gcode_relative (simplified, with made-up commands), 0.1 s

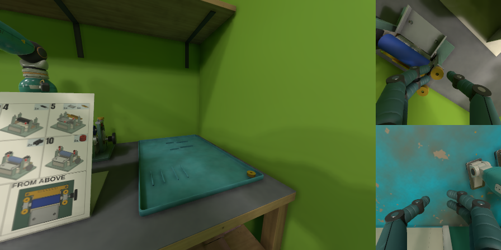R -83 -336 347, 0 0 -100, 34 94 0, 33, tips 0 -26 146, 12 24 147, -12 24 147. L 111 778 975, 0 1 -100, -98 -22 0, 32, tips 0 25 146, 12 -24 146, -12 -24 147. Base. Head 46 11. Camera 170 67 1045, 68 70 -19, 72 -70 0

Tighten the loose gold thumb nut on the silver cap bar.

T1 G91 G1 X0.0 Y0.0 Z0.0 A0.0 B0.0 C0.0 S33.2
T2 G91 G1 X-0.8 Y-0.4 Z0.4 A-0.5 B-0.2 C7.4 S32.3
